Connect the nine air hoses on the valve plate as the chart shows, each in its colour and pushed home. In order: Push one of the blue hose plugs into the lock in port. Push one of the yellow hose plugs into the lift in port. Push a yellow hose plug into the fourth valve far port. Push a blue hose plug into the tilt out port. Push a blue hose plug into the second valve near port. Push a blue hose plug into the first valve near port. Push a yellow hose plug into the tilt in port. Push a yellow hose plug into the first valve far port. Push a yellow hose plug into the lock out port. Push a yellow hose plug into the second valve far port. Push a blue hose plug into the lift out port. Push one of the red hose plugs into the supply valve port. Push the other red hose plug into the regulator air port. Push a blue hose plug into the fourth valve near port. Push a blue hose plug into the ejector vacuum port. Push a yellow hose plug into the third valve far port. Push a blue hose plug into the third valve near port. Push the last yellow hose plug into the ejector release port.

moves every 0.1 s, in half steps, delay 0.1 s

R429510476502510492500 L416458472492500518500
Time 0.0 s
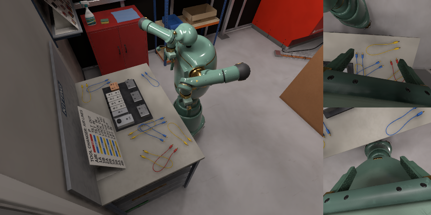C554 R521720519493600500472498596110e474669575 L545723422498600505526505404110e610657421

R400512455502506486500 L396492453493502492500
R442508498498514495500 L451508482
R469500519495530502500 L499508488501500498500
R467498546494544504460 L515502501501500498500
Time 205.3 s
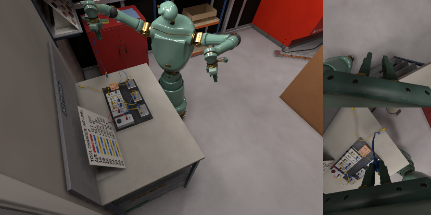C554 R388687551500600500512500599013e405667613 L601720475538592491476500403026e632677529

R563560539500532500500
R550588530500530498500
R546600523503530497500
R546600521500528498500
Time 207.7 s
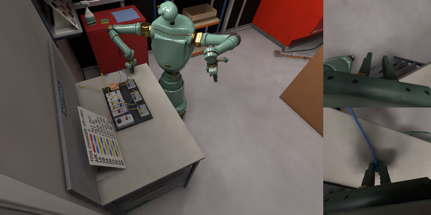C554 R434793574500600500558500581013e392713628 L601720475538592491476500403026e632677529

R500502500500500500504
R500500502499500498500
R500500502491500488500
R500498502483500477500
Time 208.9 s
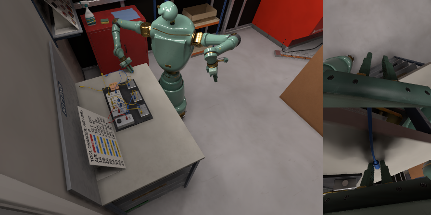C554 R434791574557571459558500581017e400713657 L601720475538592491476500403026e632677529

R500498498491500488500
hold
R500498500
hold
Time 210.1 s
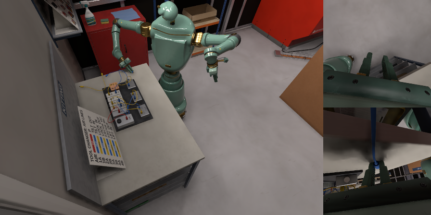C554 R433791574562565455559500581013e400713657 L601721475538592491476500403026e632677529

R498482501501500502500
R497456503
R501422502504500509500
R501396502508500520500
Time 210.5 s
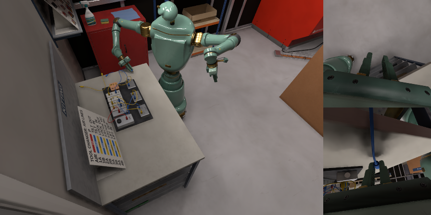C554 R433785574560566456559501581013e401713660 L601720475538592491476500403026e632677529

R499384498511498531500
R496384491514498536500
R487392476517498541500
R480398462518498545500
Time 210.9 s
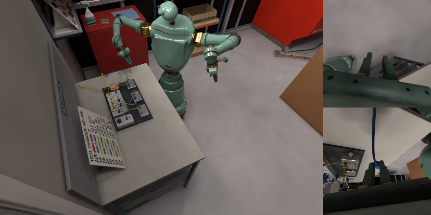C554 R432762573544582462557507582013e405708666 L601720475538592491476500403026e632677529

R470410446520496548500
R461422431522496548500
R456442416524496549500e454498329
R452458407524498549500e472484327
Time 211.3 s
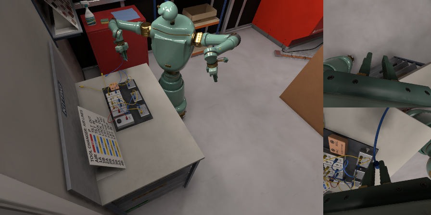C554 R423743558510597479550514585013e393707636 L601720475538592491476500403026e632677529

R451472402526496549500
R449482402527496550500
R449492400527496550500
R447500401527496550500e544430373 Le500500500
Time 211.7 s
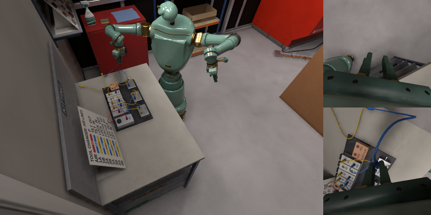C554 R414740540481598495544513589013e393702611 L601720475538592491476500403026e632677529

R447514403528494548500e559426378 Le500500500
R448530408528494546500e571446379
R454556417527496543500e574480384
R461576431525496541500
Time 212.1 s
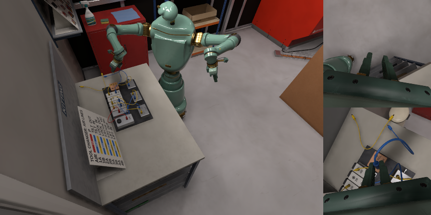C554 R403745521451586514538507592012e404690585 L601720475538592491476500403026e632677529

R471590450522496536500
R481594469520498529500
R490586483514498520500
R496572493507498512500
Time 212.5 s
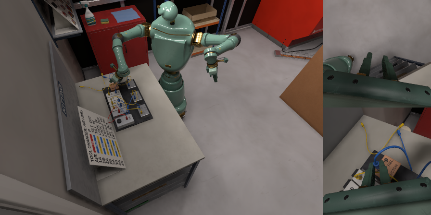C554 R398763512433569526536500593012e418697565 L601721475538592491476500403026e632677529

R499552498
R500534500
R500516500
R500506500
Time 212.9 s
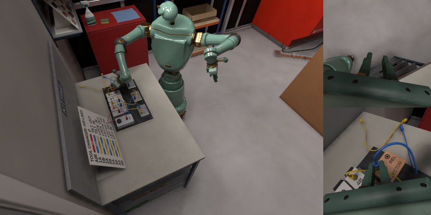C554 R397773511430566527535500594012e421705561 L601720475538592491476500403026e632677529

hold
hold
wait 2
R498506501
R496512499502498500500
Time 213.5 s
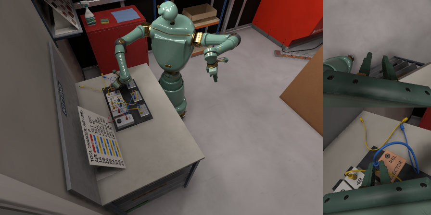C554 R397774511430566527535500594012e422706561 L601720475538592491476500403026e632677529

R498512500
R500510500
R500512502
R500514502
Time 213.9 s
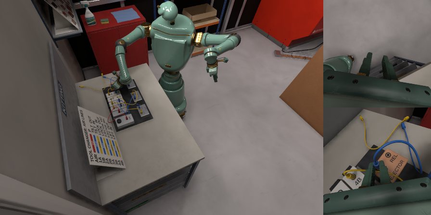C554 R397776511430566526534499594012e422708560 L601720475538592491476500403026e632677529

hold
hold
hold
hold
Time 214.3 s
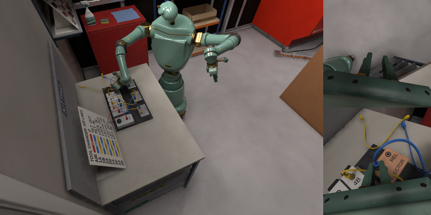C554 R397777511429566526534499594012e422709560 L601720475538592491476500403026e632677529

hold
R500510500500502500500
R500518500
R500524500
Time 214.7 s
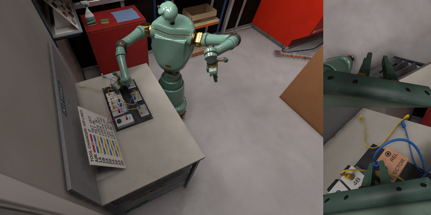C554 R397778511429566527535499594012e423709560 L601720475538592491476500403026e632677529

R500526500
hold
hold
R498512501
R498506501
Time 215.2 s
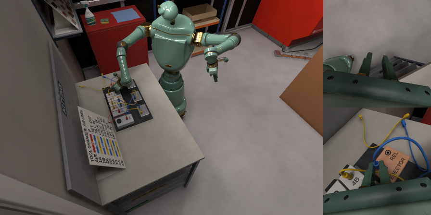C554 R397779511429565527535500594012e424711559 L601720475538592491476500403026e632677529

hold
hold
hold
R500504500
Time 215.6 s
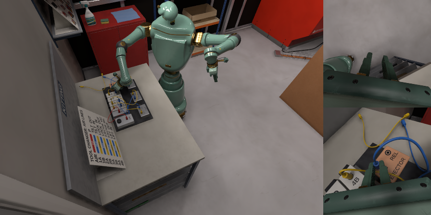C554 R397779511429565527535499594012e423710559 L601720475538592491476500403026e632677529

hold
R500502500
R500498500500498498514
hold
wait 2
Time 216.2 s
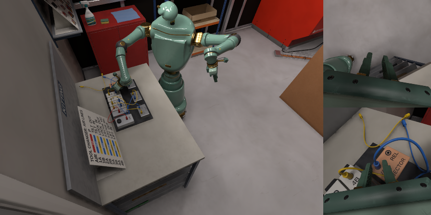C554 R397779511430566527534499594026e423710560 L601720475538592491476500403026e632677529

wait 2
R513486497
R529466490
R541436485498502501500
R542414485493506504500e516450491
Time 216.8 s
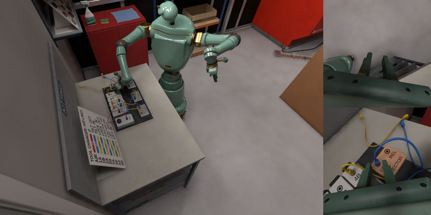C554 R400775509430566527534499594026e424708559 L601720475538592491476500403026e632677529

R524404493475520511500
R500408502455536516500e490440518
R484418507444544520500e484444523
R479428510444544520500e485454521
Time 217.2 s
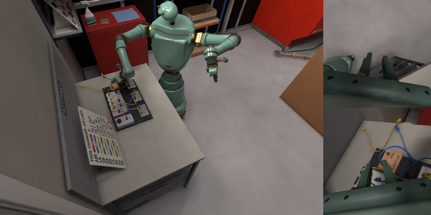C554 R404756508428566524549524584026e424696560 L601720475538592491476500403026e632677529

R475438511444544520500e482462526
R469444511442544519500e477468528
R466450513443544517500e481470528
R462454514443544517500e478476532
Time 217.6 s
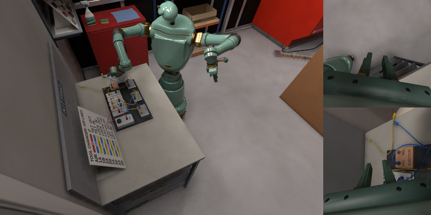C554 R398743510426565519565560547026e420687566 L601720475538592491476500403026e632677529

R458460515443542517500e478478532
R455466516441542515500e474486533
R453470518441542515500e474490533
R450474519440542513500e474492533
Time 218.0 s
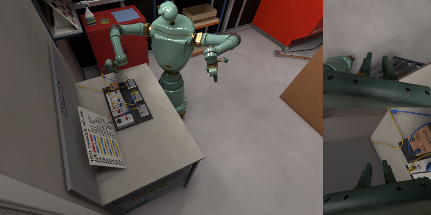C554 R388734513424563514562578491026e414683574 L601720475538592491476500403026e632677529

R448482519440542513500
R448484519440542513500e473500537
R446486520440540511500
R444486522440540511500e472506539
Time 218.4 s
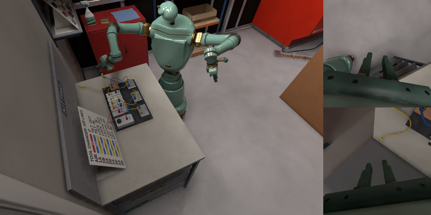C554 R377731517422562509546567441026e408683582 L601720475538592491476500403026e632677529

R442490521438542510500e474508539
R440490521439542508500e475512537
R435488522437540508500e474514541
R433488523439538508500e476514542
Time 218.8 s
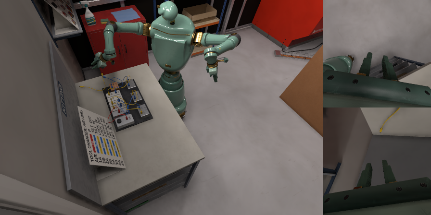C554 R366729520421561506523539411026e404684588 L601720475538592491476500403026e632677529

R430488527443536507500e476520540
R431488525450530505500e481512537
R442492521469518503500e488506526
R457492517
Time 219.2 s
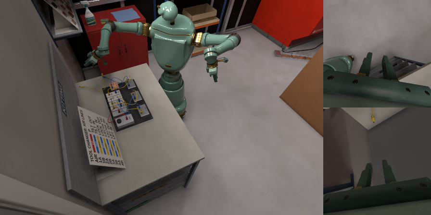C554 R352727525419559502500502400026e399688596 L601720475538592491476500403026e632677529

R479496510
R493498503500500500500
hold
hold
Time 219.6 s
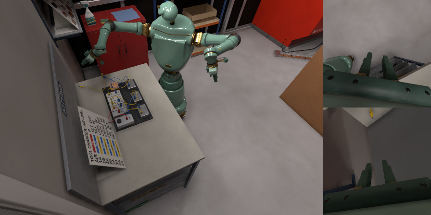C554 R347726527419559501498500400026e398688598 L601720475538592491476500403026e632677529

hold
R500508500e496514499 L500508500e500506498
R500524500e492534498 L500524500e499520496
R498542500e488552497 L500540498e501536494
R499554498502500500500e488554497 L499552496e502546492
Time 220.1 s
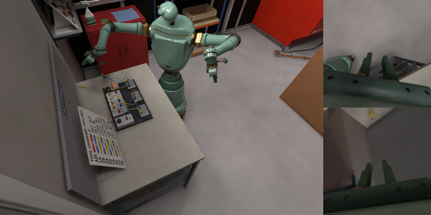C554 R348729527419559501498500400026e398691598 L601723475538592491476500403026e632679529

R499554498e491548496 L499552498e502546492
R500552500e490546498 L501552502502500500500e504548493
R501544502e492542500 L501544502e504544493
R501536502e492534500 L500536500e503538495
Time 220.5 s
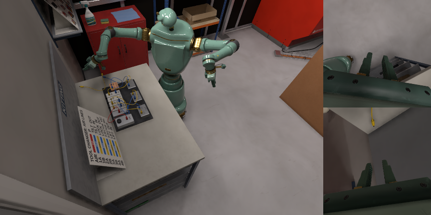C554 R347742526419559502499501400026e395704598 L601735474538592492476501403026e633691527

R500534502e494532499 L500534500e503536497
R500538502e492536498 L501538502e503540497
R500540500e492540500 L501542502e505544497
R501536502e491538502 L501536502e505542497
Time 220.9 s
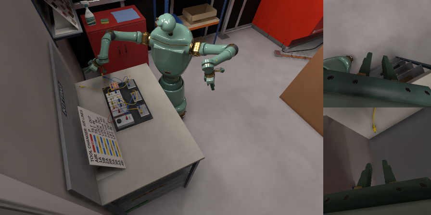C554 R347750526419559502499501400026e393712598 L601744474538592492476501403026e634700526

R501524504e493532504 L501524504498500500500e502534500
R501508504498500500500 L501510504e503516505
hold
R501496502 L501496502
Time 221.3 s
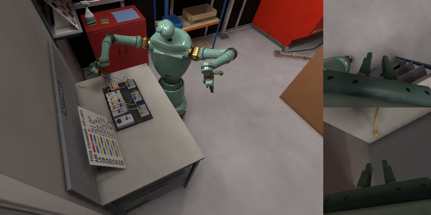C554 R347754526419559501499500400026e392716599 L601748475538592491476500403026e635704527

hold
hold
R482506500500500498500
R461514499501500496500
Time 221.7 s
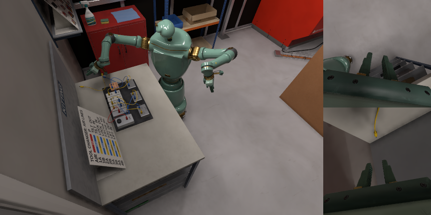C554 R347754527419559501499500400026e392716599 L601748475538592491476500403026e635704527

R436530500499502494500
R419546495500502492505
R415564497500500492500
R423578496499500494500
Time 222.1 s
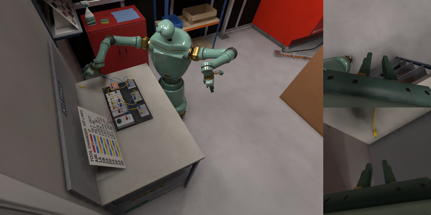C554 R335760526422562502497501400026e392720596 L601748475538592491476500403026e635704527

R443584499499500496497
R462582497
R480564499498498500500
R494544501
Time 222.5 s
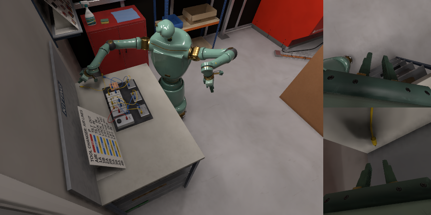C554 R322779526424565503497501400028e392730590 L601748475538592491476500403026e635704527

R500520500
hold
hold
hold
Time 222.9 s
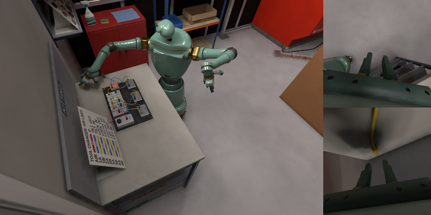C554 R322783525424565502498500400028e392732590 L601748475538592491476500403026e634704527

R504516501500504500500
R509534498500508500500
R507540497
R504532499
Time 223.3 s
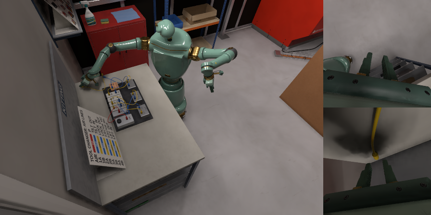C554 R323787525424565504495500400028e392733588 L601748475538592491476500403026e634704527

R501522502
R500512502
R500506500
hold
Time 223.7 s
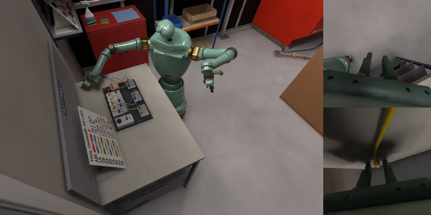C554 R323791525424565504494500400029e392736587 L601748475538592491476500403026e634704527

hold
R502500500500500500472
hold
hold
hold
